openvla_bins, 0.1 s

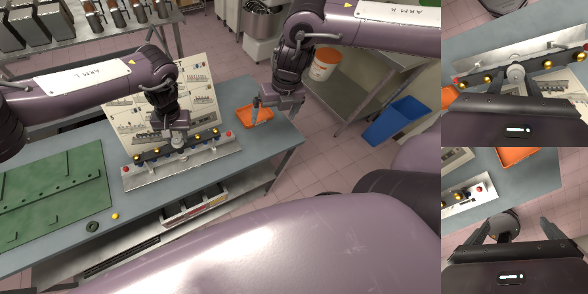R 163 -92 592, 0 54 84, 99 -12 7, 110. L -149 -29 652, 0 53 85, -100 4 -2, 46. Base. Camera 1476, 0 -53 -85

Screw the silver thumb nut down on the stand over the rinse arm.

128 128 128 128 128 128 255 127 128 127 128 120 116 13 128 128 128
